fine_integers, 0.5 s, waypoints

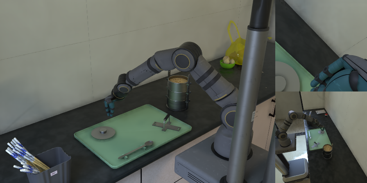R 596 167 90, 0 0 -100, 100 -7 0, 0, tips 13 33 105, 20 44 106, 5 43 105. Base. Camera -483 913 819, 69 -58 -43, -65 -76 -1
59557,16676,9002,-23009,-21378,-86,0,1284,3258,10461,2008,4386,10567,493,4295,10538,0,0,0

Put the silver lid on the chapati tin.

59074,21477,6458,-23265,-21624,-507,4964,1276,778,10476,2026,7039,10587,498,7053,10539,0,-9,2
